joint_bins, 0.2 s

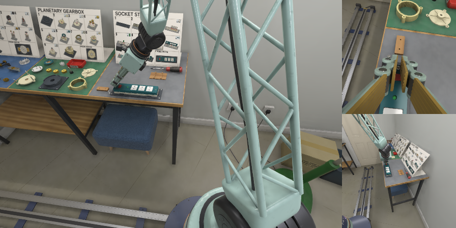R joints -5 33 120 -95 -34 -135, 770 254 63, 28 59 -76, 90 -44 0, 8. Torso joints 18. Base. Camera 53 186 591, 61 -20 -77, -32 -95 0

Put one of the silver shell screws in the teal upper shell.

128 128 128 129 128 127 0 128 128 128 128
